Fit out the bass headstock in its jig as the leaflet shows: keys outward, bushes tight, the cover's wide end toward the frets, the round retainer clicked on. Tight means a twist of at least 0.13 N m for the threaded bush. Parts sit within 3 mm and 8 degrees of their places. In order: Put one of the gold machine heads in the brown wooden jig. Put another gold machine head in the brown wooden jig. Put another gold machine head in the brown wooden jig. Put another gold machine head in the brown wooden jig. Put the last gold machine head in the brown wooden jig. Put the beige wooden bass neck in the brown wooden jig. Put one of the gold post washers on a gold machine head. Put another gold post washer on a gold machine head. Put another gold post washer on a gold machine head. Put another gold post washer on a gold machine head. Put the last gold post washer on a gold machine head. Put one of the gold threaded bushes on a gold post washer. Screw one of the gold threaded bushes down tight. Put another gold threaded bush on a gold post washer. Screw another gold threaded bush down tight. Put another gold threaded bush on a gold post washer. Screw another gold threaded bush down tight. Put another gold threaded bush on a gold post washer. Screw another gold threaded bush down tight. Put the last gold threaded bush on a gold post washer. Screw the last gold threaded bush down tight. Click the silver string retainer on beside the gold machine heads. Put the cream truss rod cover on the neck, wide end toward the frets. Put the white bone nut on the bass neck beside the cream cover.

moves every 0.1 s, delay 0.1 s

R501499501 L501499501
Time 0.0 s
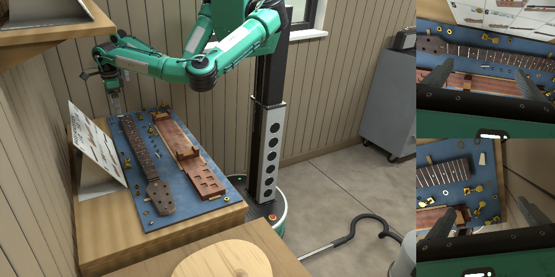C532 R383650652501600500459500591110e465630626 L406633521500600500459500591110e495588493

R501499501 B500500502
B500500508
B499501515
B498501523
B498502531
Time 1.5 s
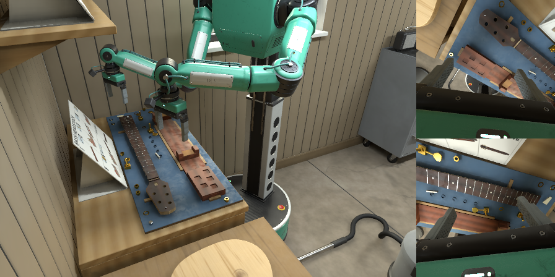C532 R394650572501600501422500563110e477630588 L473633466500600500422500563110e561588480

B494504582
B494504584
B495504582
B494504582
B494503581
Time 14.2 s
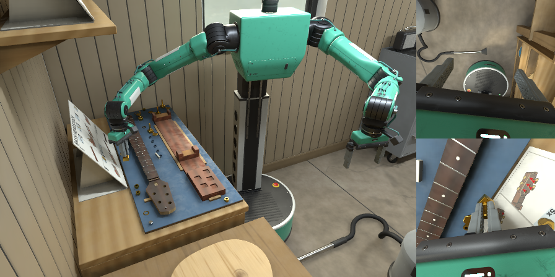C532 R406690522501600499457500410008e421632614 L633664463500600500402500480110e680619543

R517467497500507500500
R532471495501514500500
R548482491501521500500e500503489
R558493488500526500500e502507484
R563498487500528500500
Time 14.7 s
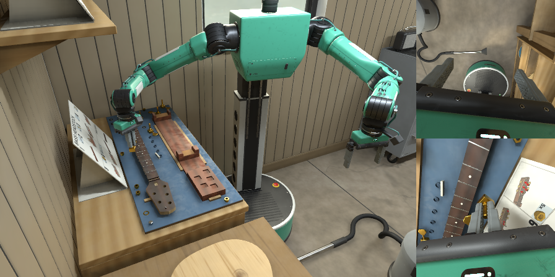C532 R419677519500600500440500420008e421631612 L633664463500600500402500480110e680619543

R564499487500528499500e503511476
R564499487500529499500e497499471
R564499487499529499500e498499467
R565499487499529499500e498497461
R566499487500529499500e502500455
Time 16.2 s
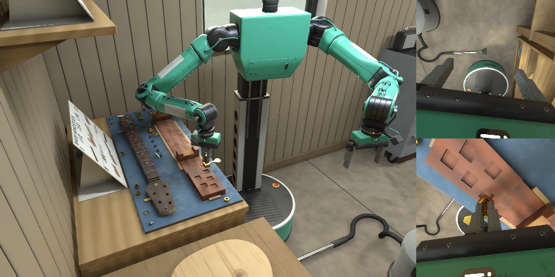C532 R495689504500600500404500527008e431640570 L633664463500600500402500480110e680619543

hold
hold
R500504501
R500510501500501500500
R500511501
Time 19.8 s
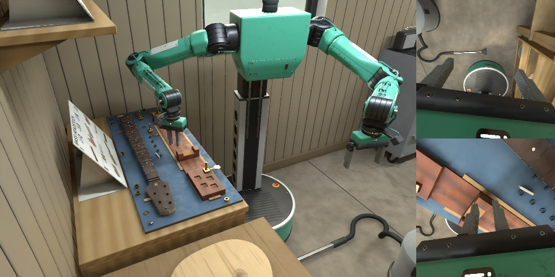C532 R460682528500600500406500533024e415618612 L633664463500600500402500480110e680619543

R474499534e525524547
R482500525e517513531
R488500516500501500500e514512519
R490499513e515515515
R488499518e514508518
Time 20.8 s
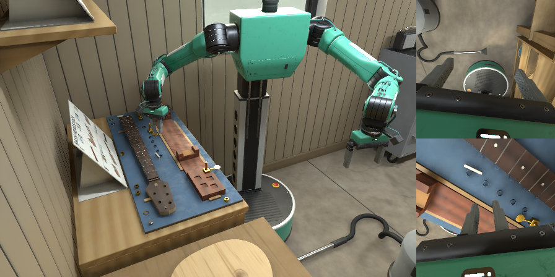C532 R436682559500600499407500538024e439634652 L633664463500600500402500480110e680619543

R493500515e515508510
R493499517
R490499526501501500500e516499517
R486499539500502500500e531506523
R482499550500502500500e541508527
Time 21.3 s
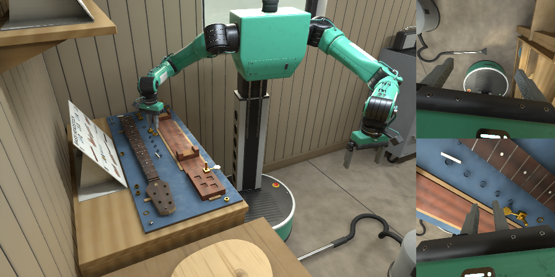C532 R430682570500600500408500539024e448636661 L633664463500600500402500480110e680619543

R482499556500502500500e544505527
R483502555500502501500e541502524
R487510544e536509513
R492516530501501500500e527512505
R496521515
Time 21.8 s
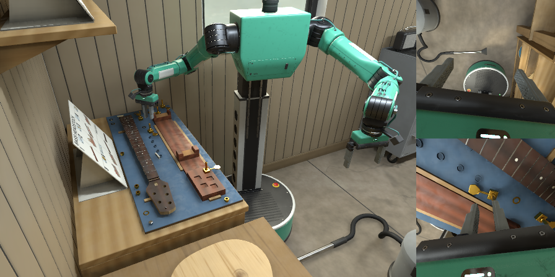C532 R420684597500600499409500542024e471640675 L633664463500600500402500480110e680619543

R499520504
R500511500
hold
R501499501
hold
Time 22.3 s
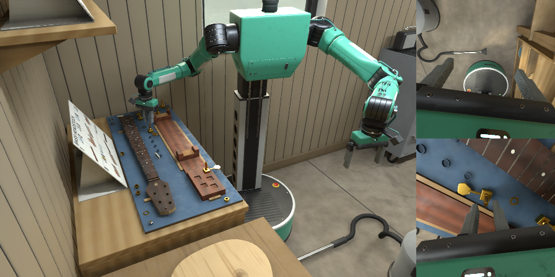C532 R419692601500600500410500543024e475642675 L633664463500600500402500480110e680619543

R500502501
R500511501
R500519500
R500521500
R500517501
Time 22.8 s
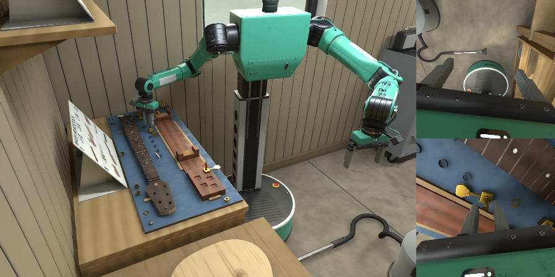C532 R419696601500600500410500543024e476644674 L633664463500600500402500480110e680619543

R501509501
hold
hold
R500499501500500500476
hold
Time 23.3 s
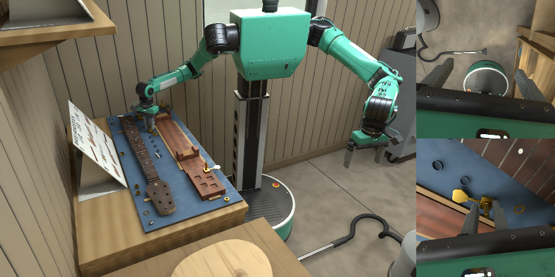C532 R419701600500600500410500543024e477645673 L633664463500600500402500480110e680619543

hold
hold
R501496501
R501485501
R500475502
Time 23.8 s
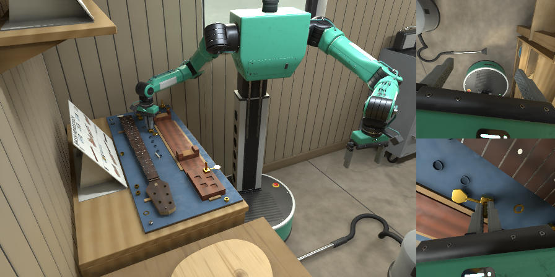C532 R419700600500600500410500543008e477645673 L633664463500600500402500480110e680619543

R500473501
R501479501
R500488501
R500496501
hold
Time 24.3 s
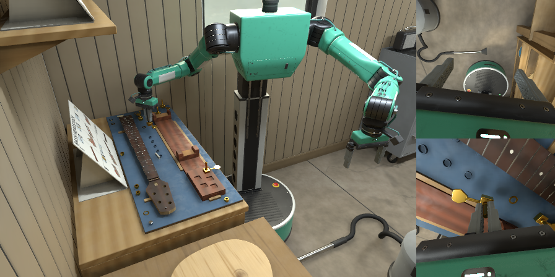C532 R419690601500600500410500543008e474641675 L633664463500600500402500480110e680619543

hold
hold
R501485500
R501472498499501500500
R502470491500504500500
R503476484500507500500e485506488
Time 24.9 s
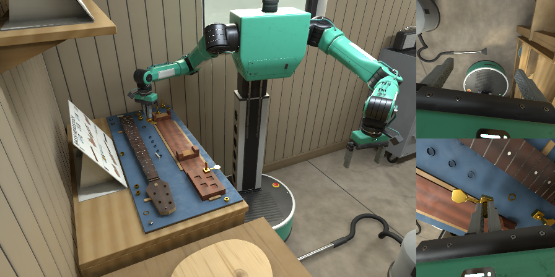C532 R419682599500600500410500544008e473640675 L633664463500600500402500480110e680619543

R503486483500507500500
R503495487500506500500
R503498486500506500500
R504499481500507500500
R506499470500512500500
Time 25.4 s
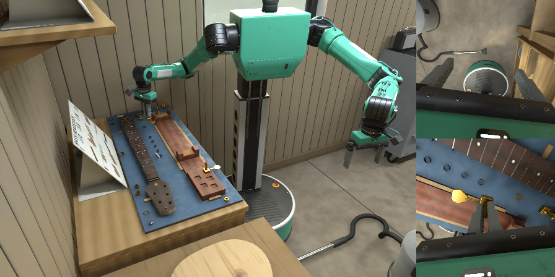C532 R421677590500600500417500555008e467643669 L633664463500600500402500480110e680619543

R509499459499516500500e476514471
R511498453499518500500e464499474
R512498454500519500500e462494473
R510499464500516500500e470494477
R509499474499511500500e478494483
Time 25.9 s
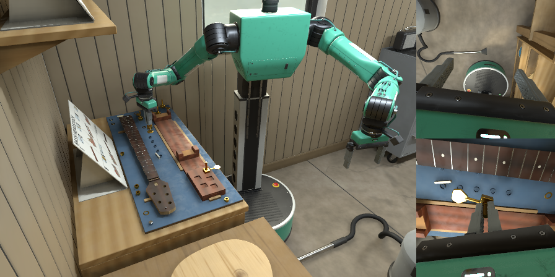C532 R426677567499600501438499578008e452646655 L633664463500600500402500480110e680619543

R507498485499507500500e487497488
R506498490499505499500e492500491
R507499485499507499500e485494488
R510499477500510500500e479492481
R515498467500514500500e473491472
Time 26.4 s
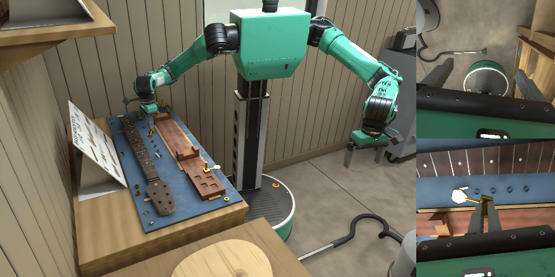C532 R430678557500600500450500587008e444644648 L633664463500600500402500480110e680619543

R519498462499517500500e470489465
R518499466500516500500e473488467
R515499474500513500500e483495472
R511498484499509500500e490498481
R508498491499505500500e491495488
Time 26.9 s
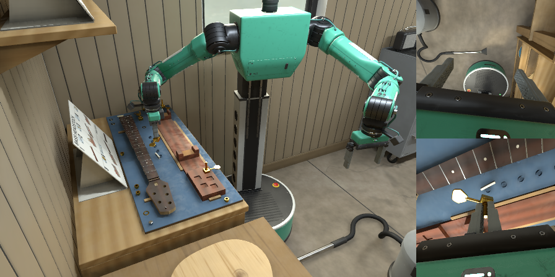C532 R439678540499600501476499597008e431639632 L633664463500600500402500480110e680619543

R509498489499506500500e488490485
R512498482500509500500e488494477
R520499473500514499500e484492465
R525499467500517499500e481487457
R525498468499516500500e487492457
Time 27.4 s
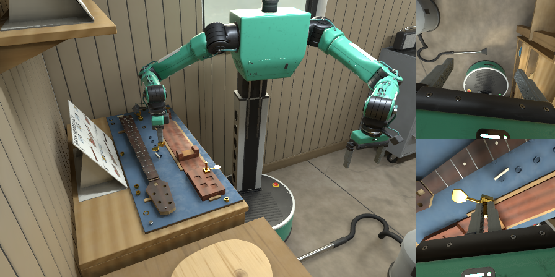C532 R447678529500600501495499600008e425635620 L633664463500600500402500480110e680619543

R522497474499514500500
R516498484499510500500
R511498491499506499500
R511498491499505499500
R514499487500508500500
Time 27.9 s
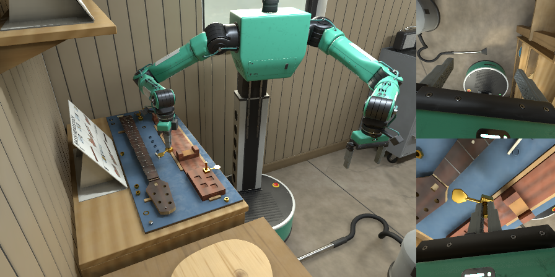C532 R455678518500600500514500599008e422634604 L633664463500600500402500480110e680619543

R522499479500512500500
R532498471500516500500e505506456
R539498467500519500500e506502448
R543498466499521500500e516512448
R541501469499520499500e527526455
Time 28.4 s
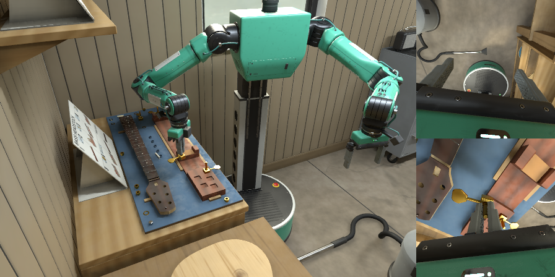C532 R469678505499600501538499592008e424636585 L633664463500600500402500480110e680619543

R538505473499518499500
R527515482499512500500
R514526491499506500500
R505528498
R502525501
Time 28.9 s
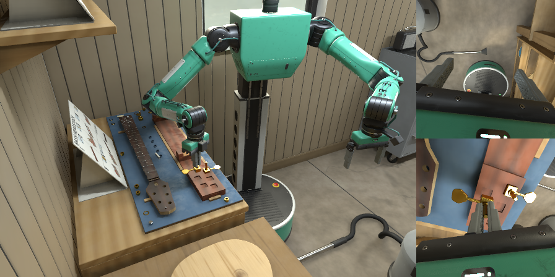C532 R486687493500600501562499578008e437648570 L633664463500600500402500480110e680619543

R501515501
R500504501
hold
hold
R500502502500501500500
R500506503
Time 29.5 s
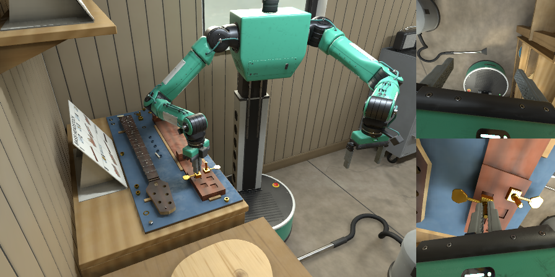C532 R486692493500600500562500578008e438650571 L633664463500600500402500480110e680619543

R501507503
R501505502
R501504501
R501504501
R501502501
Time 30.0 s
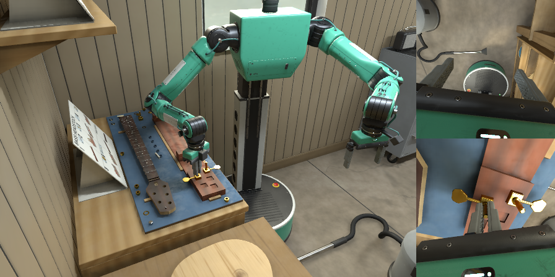C532 R486696493500600501563499578008e439652573 L633664463500600500402500480110e680619543

hold
hold
R500501501500500500515
R500501501500500500514
hold
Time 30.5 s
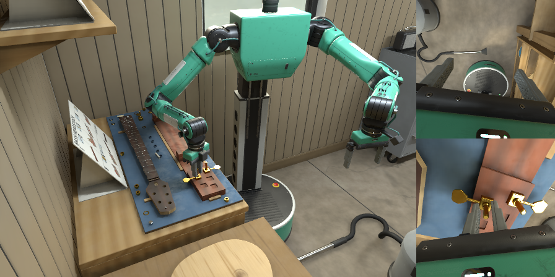C532 R486697493500600501563499578023e439652573 L633664463500600500402500480110e680619543

hold
R501496501
R501485501
R499472502
R489466508500498500500e485483500
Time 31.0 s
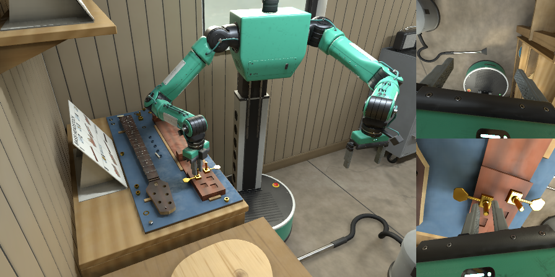C532 R486693493500600501563500578022e439651572 L633664463500600500402500480110e680619543

R477468516500495500500
R462480525500493500500
R452493531500491500500
R449499533500490500500e478476546
R450500534501490500505e487485547
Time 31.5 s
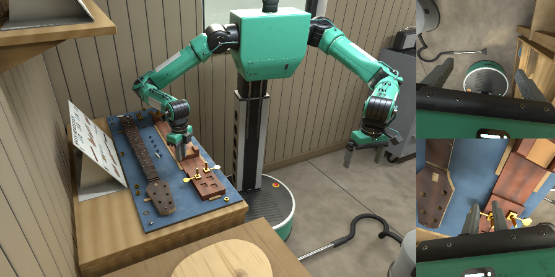C532 R467682504500600500553500585022e425637583 L633664463500600500402500480110e680619543

R454500535501490501500e492489547
R455500536500490501500
R462500532500491501497
R471500526501493501500
R481500517501496501500
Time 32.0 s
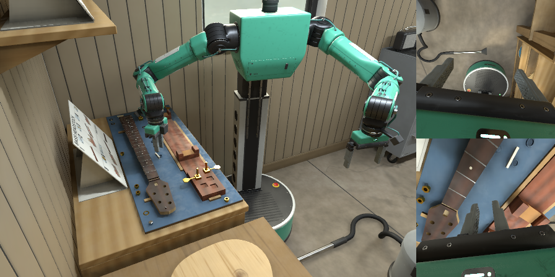C532 R443682521500600500536500593024e421631610 L633664463500600500402500480110e680619543

R489500511500498500500
R489499513500497500500
R484499520500495501500
R475499530500493501500
R468500540500491500500e509494539
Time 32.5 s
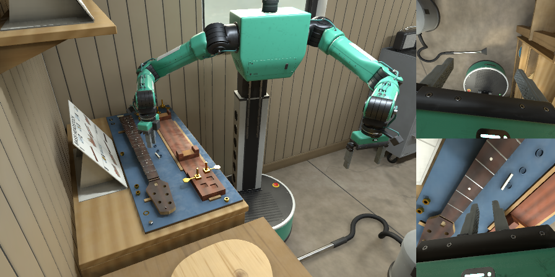C532 R434682530500600500529500596024e423631620 L633664463500600500402500480110e680619543

R469500543500491500500
R472499541500491501500e518504534
R481499531501493501500e518511523
R489500521501496500500
R492500515500497500500
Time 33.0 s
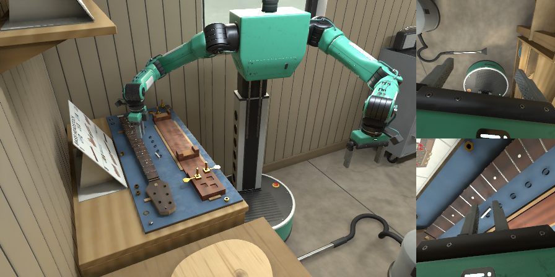C532 R419682549500600500514500599024e430632640 L633663463500600500402500480110e680619543

R492499515500497500500
R489499524500495500500e513506514
R484499535500493501500e520509522
R482499545500491501500e528512526
R482499552500490500500e529506529
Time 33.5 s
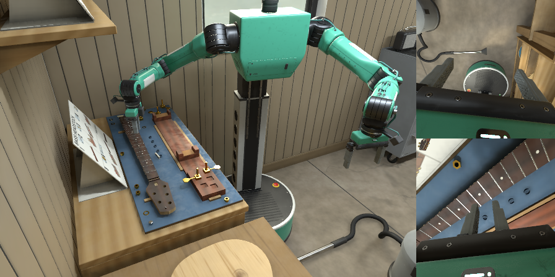C532 R411682562500600500504500600024e437634649 L633664463500600500402500480110e680619543

R485499546500491500500e526505523
R489500537501493501500e522508515
R493500525501496501500e514505510
R497500515500497500500
R497499517500497500500
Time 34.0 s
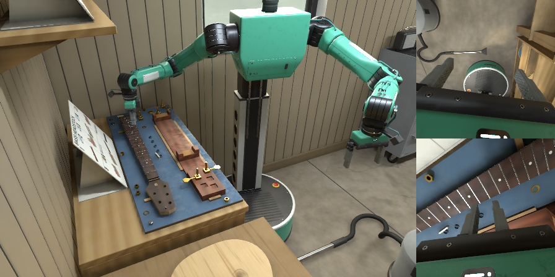C532 R404682582499600500490500600024e450638661 L633664463500600500402500480110e680619543

R495499525500496500500e512498512
R494499539500493500500e523504515
R493499552500491500500e530503519
R494499560500490500500e535503521
R496499564500489501500e536500521
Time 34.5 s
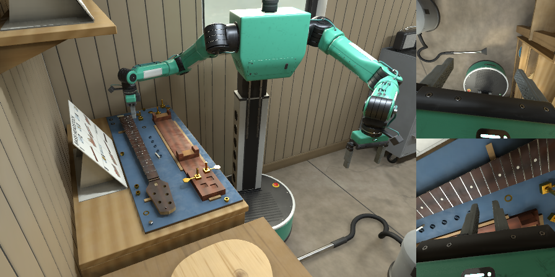C532 R401682598500600500480500598024e460637670 L633664463500600500402500480110e680619543

R498500565501489501500e537501518
R500500564501490500500e534500515
R501505553500492500500e528506507
R500512540500494500500e521507504
R500519523501496500500e512505501
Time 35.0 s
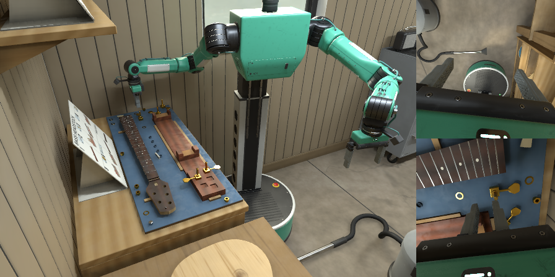C532 R399684633500600499461500592024e479639679 L633664463500600500402500480110e680619543

R500522509
R501516502
R501506500
hold
hold
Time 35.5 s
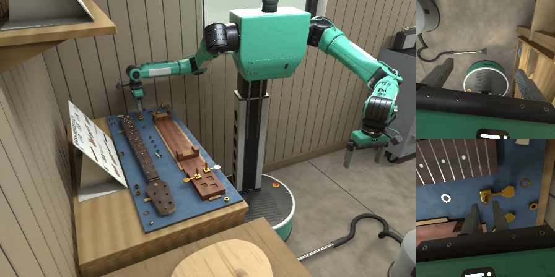C532 R399691637500600501459499591024e482641678 L633664463500600500402500480110e680619543

hold
hold
R500500501
R499500501
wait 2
R500509501
R500519501
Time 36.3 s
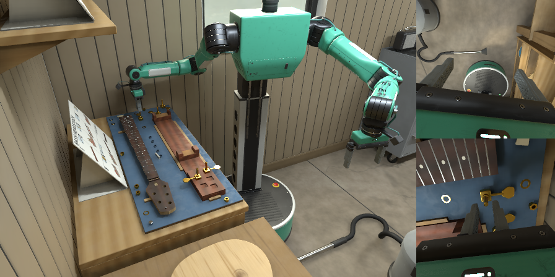C532 R399691637500600501459499591024e482641678 L633664463500600500402500480110e680619543

R500522501e506516490
R501519501e507522485
R501511501e505515490
hold
hold
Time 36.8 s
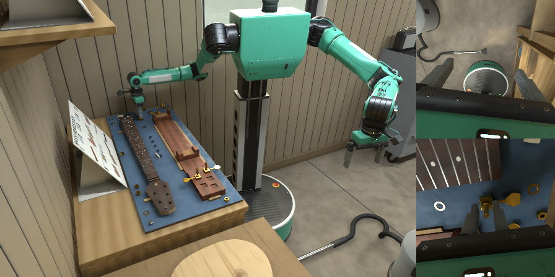C532 R399701637500600500459500591024e484648673 L633664463500600500402500480110e680619543

R500499501500500500476
hold
hold
hold
R501497501
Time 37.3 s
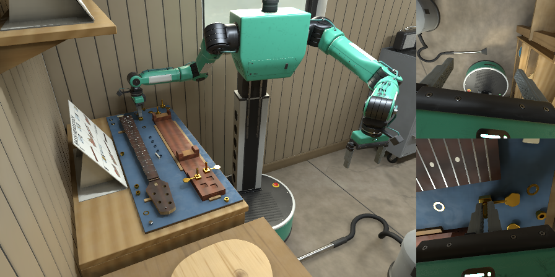C532 R399701637500600501459499591008e484649673 L633664463500600500402500480110e680619543

R501487501
R500476501
R500473501
R501477501
R501487501
